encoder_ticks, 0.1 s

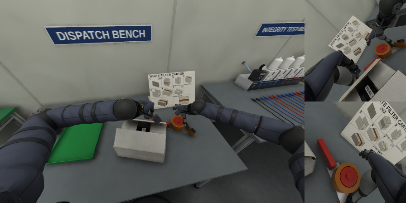R joints 76 39 -94 93 53 -49 44, 607 -121 864, 0 0 -100, 92 40 0, 96, tips 15 -32 111, 21 126 111, 4 126 112, -12 126 109, -29 121 88. L joints 70 40 -72 132 38 -85 66, 476 66 1005, 17 -5 -98, -94 31 -17, 0, tips 14 -43 122, 22 -51 126, 4 -50 125, -12 -50 122, -28 -53 109. Torso joints 693. Base. Head 7 41. Camera 133 10 1413, 75 9 -66, 12 -99 0
2912,2487,981,3104,2649,1494,2552,96,15,-32,111,21,126,111,4,126,112,-12,126,109,-29,121,88,2849,2507,1225,3544,2483,1084,2804,0,14,-43,122,22,-51,126,4,-50,125,-12,-50,122,-28,-53,109,693,0,0,2048,2126,2517

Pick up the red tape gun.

2870,2465,958,3056,2605,1547,2568,96,15,-32,111,21,125,111,4,125,112,-12,126,109,-30,121,88,2847,2508,1223,3545,2480,1085,2805,0,14,-44,122,21,-49,125,4,-50,125,-12,-51,122,-28,-53,109,695,0,0,2048,2127,2517
